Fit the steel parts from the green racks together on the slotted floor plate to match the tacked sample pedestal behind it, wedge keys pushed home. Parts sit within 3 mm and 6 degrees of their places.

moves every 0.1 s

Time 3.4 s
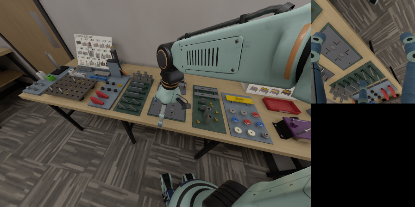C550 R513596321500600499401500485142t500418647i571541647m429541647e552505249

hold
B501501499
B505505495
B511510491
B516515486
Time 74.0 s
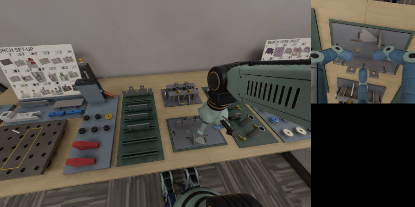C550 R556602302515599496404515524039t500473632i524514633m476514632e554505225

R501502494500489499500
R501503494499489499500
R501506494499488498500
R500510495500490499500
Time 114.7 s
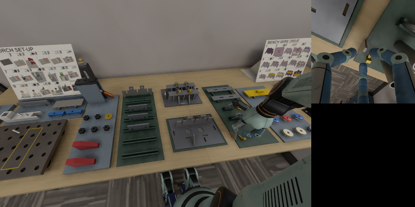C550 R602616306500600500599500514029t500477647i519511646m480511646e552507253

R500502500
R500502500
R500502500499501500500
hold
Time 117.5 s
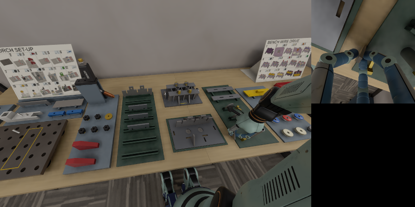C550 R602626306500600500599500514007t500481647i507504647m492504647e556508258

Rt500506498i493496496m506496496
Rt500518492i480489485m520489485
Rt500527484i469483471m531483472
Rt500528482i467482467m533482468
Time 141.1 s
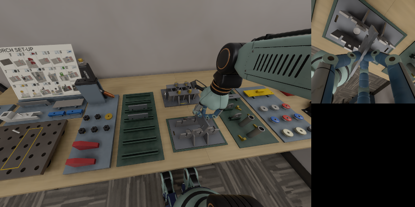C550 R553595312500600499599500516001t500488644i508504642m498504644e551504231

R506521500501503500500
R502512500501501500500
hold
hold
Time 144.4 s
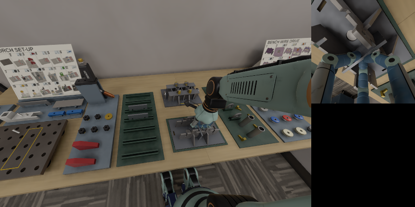C550 R555618313501600500590500544001t500487644i505506642m496503645e551505243

Rt500499500i501500500m499500500
Ri500500499m500500499
Ri500499500
Rm502499499
R500499500t500502499m503499499
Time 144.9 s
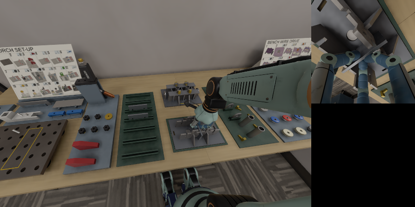C550 R555619313501600500589500545005t500485644i506507642m493504646e551505243

R500490500m503498499
R500480500t500496500i505502500m496502499
R496471501500498500500t500491501i511504502m488507500
R490468502500495500500t500491502i511504503
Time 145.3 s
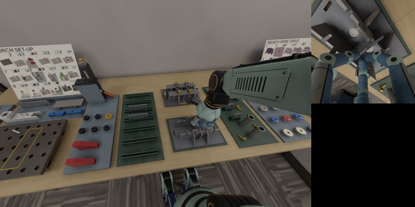C550 R554611313501600500589500546012t500482644i510508643m490505645e551505238

R479473505500491500500t500496502i509503503m490506501
R469482507500487501500t500499501m495503501
R464490508500484501500t500500501
R462495508500483500500i502501501
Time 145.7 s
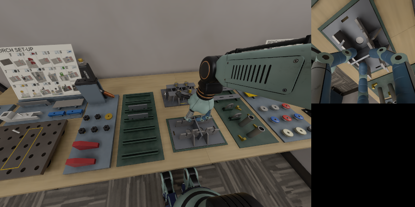C550 R542602315500600500579500561028t500477646i518511646m481511646e553504236

R462499509500482500500
R462501509499482501500
R462503508499483501500
R462505508500483501500
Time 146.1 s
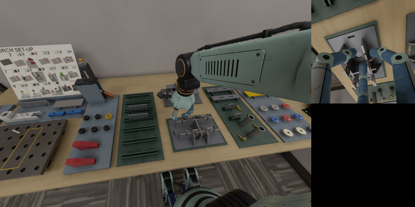C550 R525602319501600499560500580029t500477647i520512646m481511646e554505245

R463506509500483501500
R463506509500483501500
R463507508500483501500
R463507508500483501500
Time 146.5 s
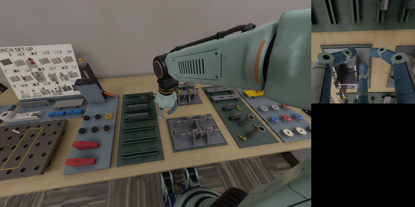C550 R509605322501600500537500593029t500477647i520512646m481511646e549507255

R463508508500483501500
R462509508500483501500
R463509508500483501500
R463509508500483501500
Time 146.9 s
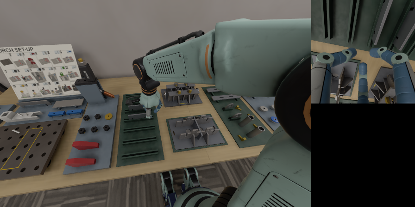C550 R492608326501600499512500599029t500477647i520512646m481511646e542511264

R465509508500484501500
R467509508500485501500
R474507506500488501500
R482505504501492501500
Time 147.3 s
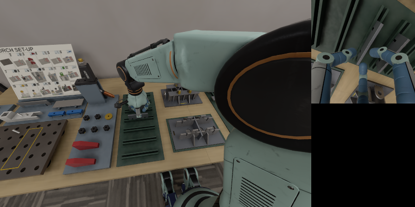C550 R479612329501600499490501599029t500477647i520512646m481511646e533515271

R491503502501496501500
R498501500500499500500
hold
hold
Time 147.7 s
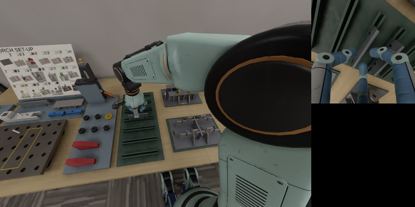C550 R476613329500600500486500599029t500477647i520512646m481511646e532516272

R500506500
R500512501t500504500i497498500m503498500
R500514501t500507498i492495497m508495497
R500513500t500503500i497498500m503499500
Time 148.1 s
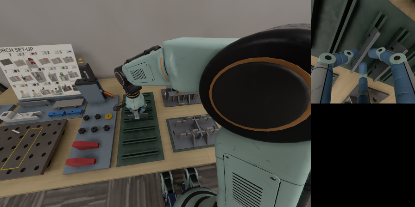C550 R476617329500600500486500599020t500482646i515509645m485509645e531517273

R500508500t500508497i491494496m509495496
R500502500t500514494i484491491m516491491
Rt500498501i502501502m498501502
Rt500495503i507504504m498501504
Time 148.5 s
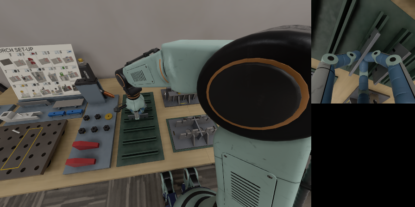C550 R476619329500600500486500599009t500485645i509507644m491507644e530517274

Rt500495502m496501504
Rm501498502
Rm504497500
Ri501500500m504497500
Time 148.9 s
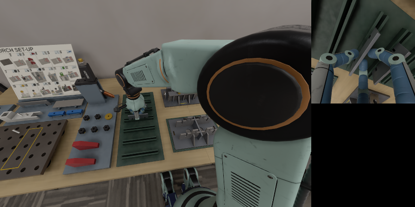C550 R476619329500600500486500599016t500482646i516510647m490506647e530517274

Rm505497499
Rm505496499
Rm505496499
Rt500510496i486492493m514491491
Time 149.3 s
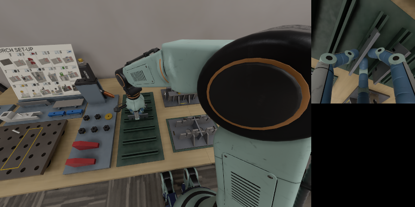C550 R476619329500600500486500599014t500482646i516509647m493505648e530517274

Rt500521489i473485483m526484479
Rt500527483i467481473m532480467
Ri473485477m529481470
Rt500524485i474485478
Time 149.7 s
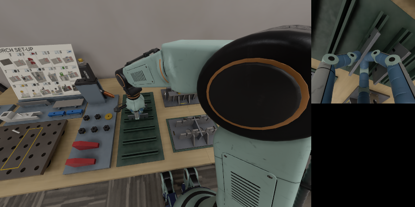C550 R476619329500600500486500599001t500488644i508505643m498504645e530517274

hold
R500497499m529480470
R500488500
R501477501500499500500
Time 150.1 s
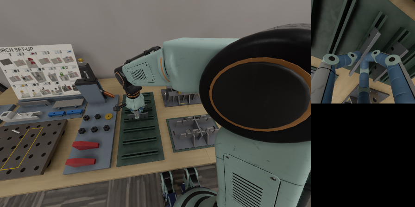C550 R476616329500600500486500599001t500488644i508505643m498504645e531517273

R506470499500495500500
R512468496500490500500
R518471494500486500500
R522477493499484500500
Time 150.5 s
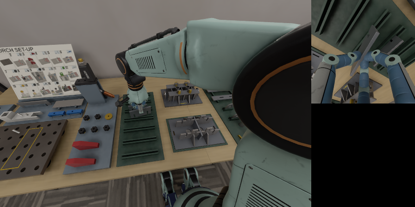C550 R482603328500600500470500595001t500488644i508504643m498504645e537513268

R523482492499483500500
R523485492500482500500
R524487492500482499500
R524488492500482499500
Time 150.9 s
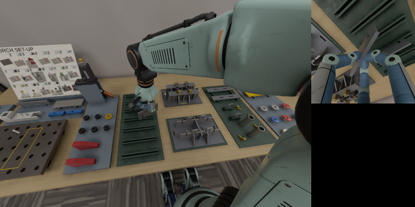C550 R493597324500600500445500584001t500488644i508504643m498504645e544509260

R523490492500483499500
R523491492499483499500
R523492492499482500500
R523494492500482500500
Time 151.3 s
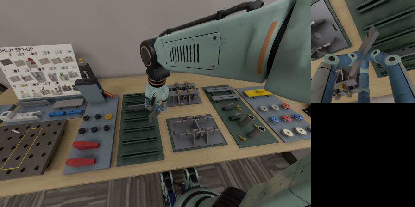C550 R503594321499600500425500566001t500488644i508504643m498504645e550507253

R524494492500482499500
R523494492500483499500
R523496492500483499500
R523497492499483499500
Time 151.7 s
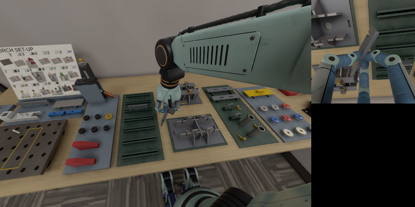C550 R513592317500600500410500544001t500488644i508504643m498504645e554505246

R523497492499482500500
R523498492500482500500
R524500491500482499500
R523502491500482499500
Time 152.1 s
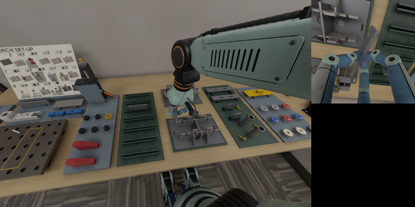C550 R524592314500600500402500517001t500488644i508504643m498504645e557505239

R523504492500482499500
R523506493500483499500
R522510493500484499500
R518514493499487500500
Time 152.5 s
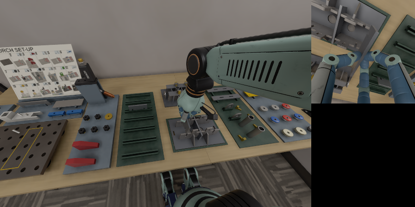C550 R533596311500600500400500492001t500488644i508504643m498504645e557504233

R512517496500491500500
R506517498500495499500
R502510499
hold
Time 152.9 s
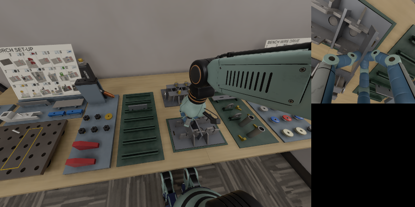C550 R536602310500600500401500486001t500488644i508504643m498504645e556504233

R500499500
hold
R500500500500501500500
R499502501500504500500
R499504502500506500500
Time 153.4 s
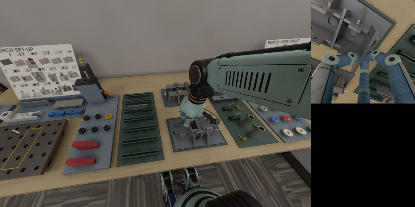C550 R536602310500600500401500489001t500488644i508504643m498504645e556504234

R499504502500505500500
R500504501
R500505500
R500506500
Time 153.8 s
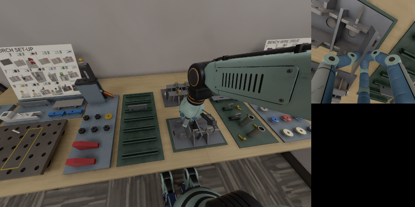C550 R535605310500600500400500493001t500488644i508504643m498504645e555504235

R500508500
R500511500
R500510500
R500509500
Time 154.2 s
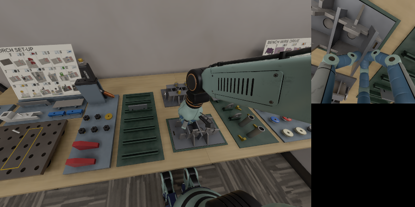C550 R535609311500600500400500493001t500488644i508504643m498504645e555505237

R500507499
R500507500
R500509500
R500511500
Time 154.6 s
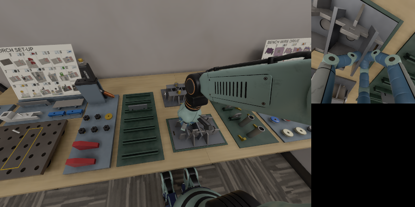C550 R535613310500600500400500493001t500488644i508504643m498504645e554505240

R500511500
R500510500
R500508500
R500505500
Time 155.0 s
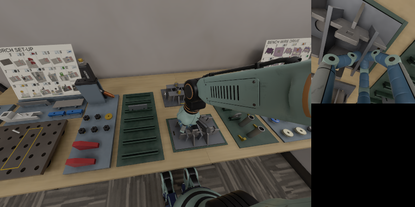C550 R535618310500600499400500493001t500488644i508504643m498504645e553505242

R500502500
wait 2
R500502500t500512493i485492490m516489487
Rt500499500i499500500m501500500
Rt500498500i502501500m498501500
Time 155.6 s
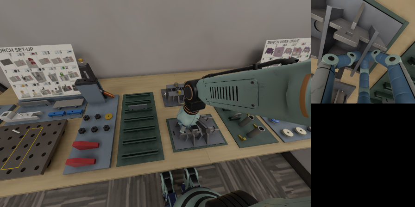C550 R535619310500600500400500493003t500487644i509505643m498505645e553505243

Rt500498500i499500500
Ri499499499
R500500500
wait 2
Rt500501500
Rt500501499
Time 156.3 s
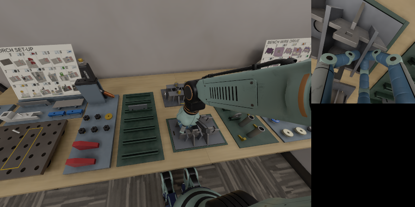C550 R535619310500600500400500493006t500485645i510505643m496506645e553505243

R500494500t500493500i506504501m487506500
R500483500t500489501i508505502m486506501
R497475502500502500500t500490502i508505503m487505501
R491475505500506500500t500498501i506504502
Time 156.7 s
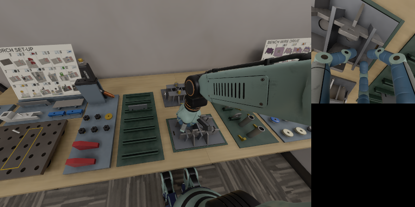C550 R535612311500600500400500494025t500476645i516509645m484511646e554505239

R485479509500511500500t500501501m496501501
R479485513500515500500
R475492515500517500500i501501501
R474496515500517501500
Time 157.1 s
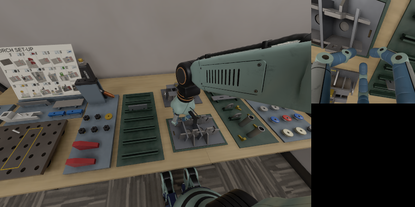C550 R526606316501600500401501515030t500477646i519511646m480512647e554505243

R474497515500518501500
R475499515500519501500
R474501515501518501500
R474501514501517500500
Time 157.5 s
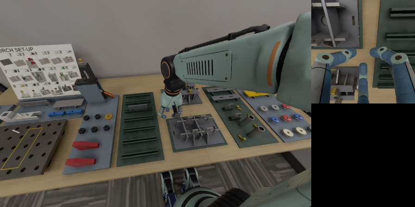C550 R515605322500600500409500542030t500477646i520512647m480512647e551506252

R475502514500518500500
R475503515500519501500
R474504515500518501500
R475504514501517501500
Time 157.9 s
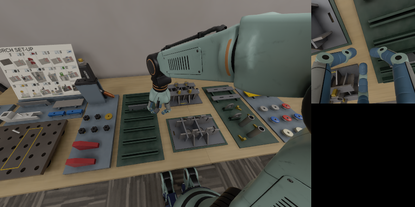C550 R504606328501600499424501565030t500477646i520512647m480512647e545509261

R474504515501518501500
R474505515500519500500
R474506515500518500500
R475505515501517501500
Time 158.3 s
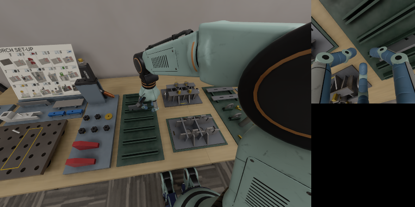C550 R492608335501600499445501583030t500477646i520512647m480512647e539513270

R475505514501518501500
R475506514500518501500
R475507514500517500500
R477506514501517500500
